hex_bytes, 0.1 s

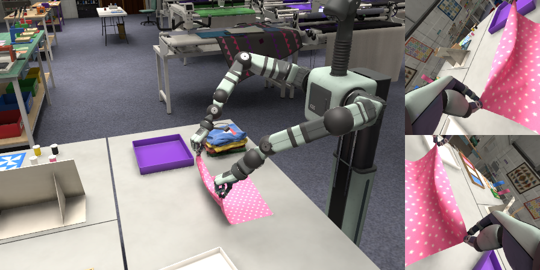R -37 753 1365, -10 99 -3, -70 -9 -71, 0, tips 12 36 104, 14 43 105, 5 38 52, -8 36 46. L 52 755 1046, -10 99 -3, 98 9 -18, 0, tips 13 -33 104, 14 -44 104, 6 -38 53, -8 -36 47. Base. Camera 893, -1 44 90, 100 3 0

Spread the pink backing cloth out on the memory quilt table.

8337AD7E07DE7ED802FFF8008008008008008008008008008008008008238427E48227EC7FFFFF800800800800800800800800800800800800800800800
